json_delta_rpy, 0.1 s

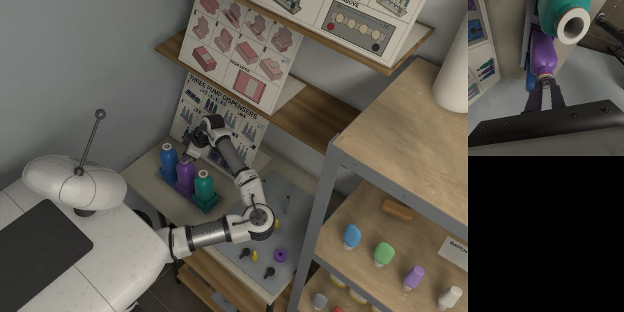R 618 203 196, -25 44 -86, -86 -50 0, 17. Base. Camera 5 -603 1423, 46 43 -78, 67 -74 -1

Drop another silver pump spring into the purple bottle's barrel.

{"arm": {"position": {"x": -0.2, "y": 0.1, "z": -0.3}, "grip": 0.00}}
